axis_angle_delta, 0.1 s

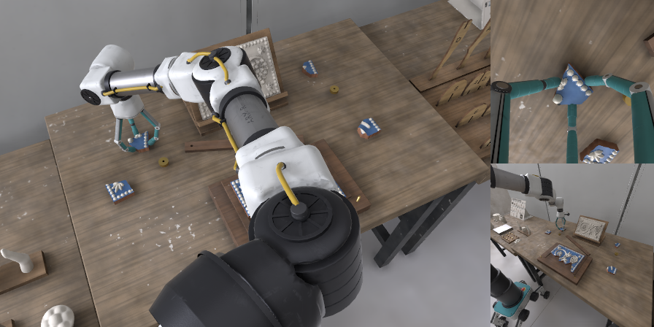R 677 -311 19, 0 0 -100, -96 27 0, 42, tips 0 -26 198, 24 14 199, -24 14 199. Base. Camera -50 -49 997, 40 -37 -84, -68 -74 0

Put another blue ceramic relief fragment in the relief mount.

position: -1.0 0.4 3.4; rotation: -0.25 -0.28 -0.93 1.1; gripper: 2.7; thumb: 0.0 1.5 -0.4; index: -2.0 -1.2 -0.7; middle: 2.1 -1.2 -0.7
base: 0.0 0.0 0.0
